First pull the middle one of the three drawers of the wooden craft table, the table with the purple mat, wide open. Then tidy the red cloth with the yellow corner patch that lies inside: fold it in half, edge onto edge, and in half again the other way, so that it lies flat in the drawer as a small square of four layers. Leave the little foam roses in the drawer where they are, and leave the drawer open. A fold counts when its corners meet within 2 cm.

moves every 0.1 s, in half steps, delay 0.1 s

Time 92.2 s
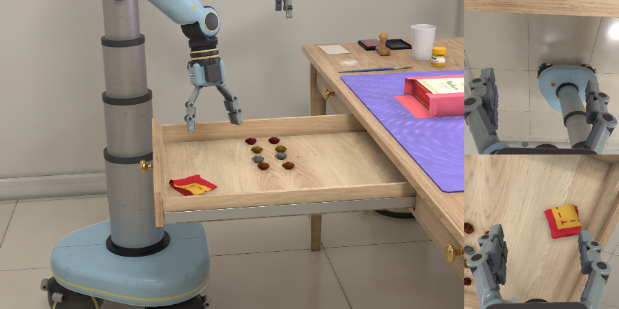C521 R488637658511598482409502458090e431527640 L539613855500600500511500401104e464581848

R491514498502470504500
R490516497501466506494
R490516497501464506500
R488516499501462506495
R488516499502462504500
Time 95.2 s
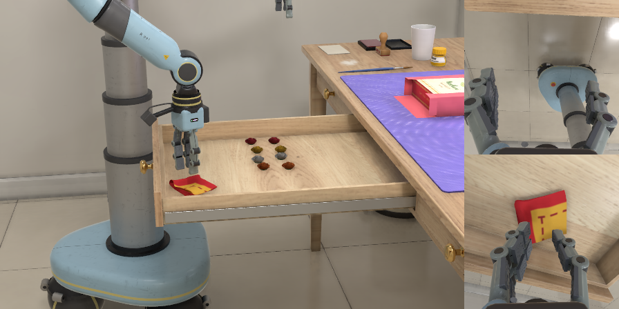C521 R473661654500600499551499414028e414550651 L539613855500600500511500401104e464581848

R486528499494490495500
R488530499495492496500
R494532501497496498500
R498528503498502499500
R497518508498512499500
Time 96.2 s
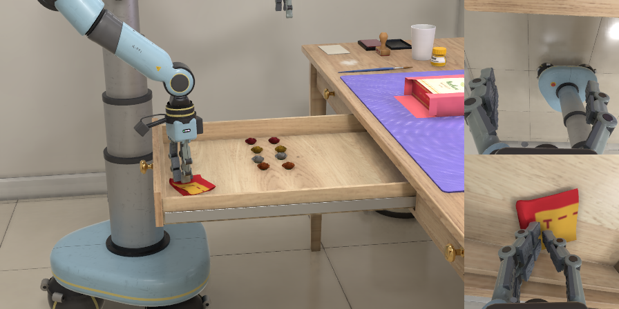C521 R470666657502600496541495409008e410555656 L539613855500600500511500401104e464581848

R513464492505492504500
R517472490508490503500
R513484492506492502500
hold
hold
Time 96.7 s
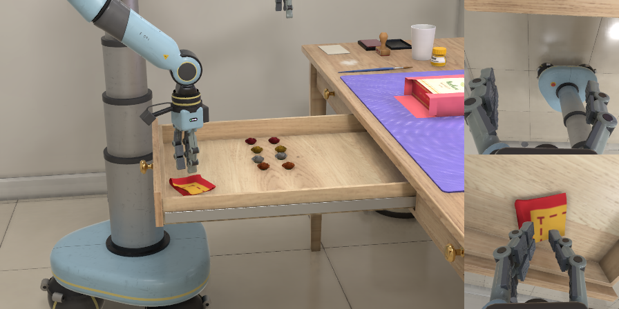C521 R473660655500600500547500412020e414549651 L539614855500600500511500401104e464581848

hold
R509482502496500509511
R518464499491502518531
R530446497486502525500
R533436500483502530538
R536430499480502533500
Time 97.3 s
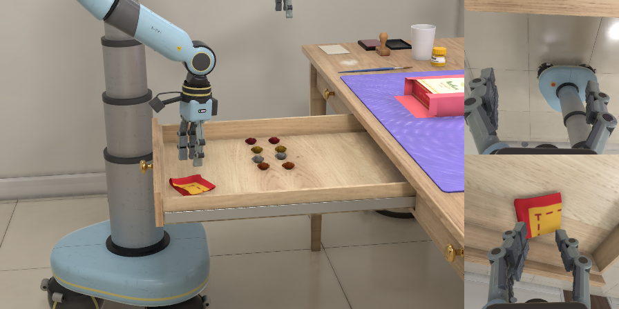C521 R478652655487599493546500411052e421550650 L539613855500600500511500401104e464581848

R536430499482504531521
R530442500484504525500
R521456498487502520500
R510476500
R503490500496500505500
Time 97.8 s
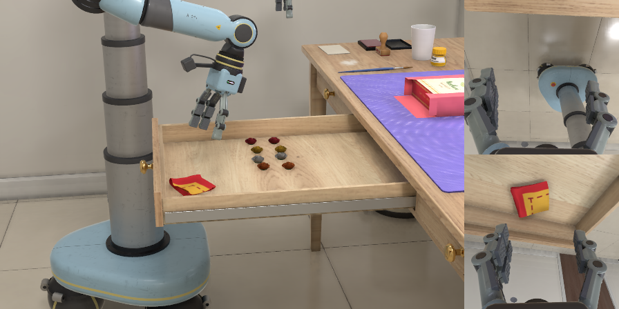C521 R485637654465592481544498410080e430559655 L539614855500600500511500401104e464581848

hold
hold
R500500500
hold
hold
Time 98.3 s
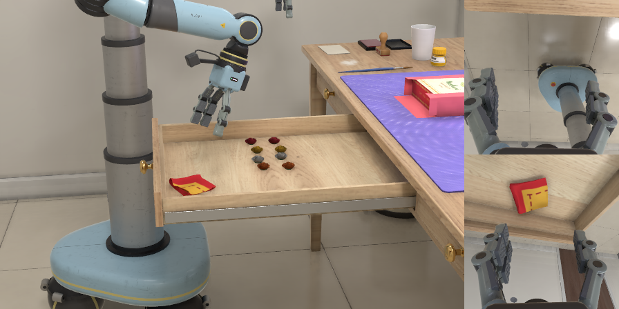C521 R485637654465591480544497410080e430560655 L539614856500600500511500401104e464581848

hold
hold
hold
hold
hold
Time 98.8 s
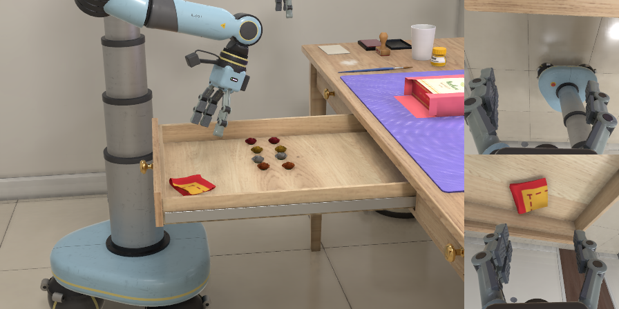C521 R485637654465591480544497410080e430560655 L539613855500600500511500401104e464581848

done
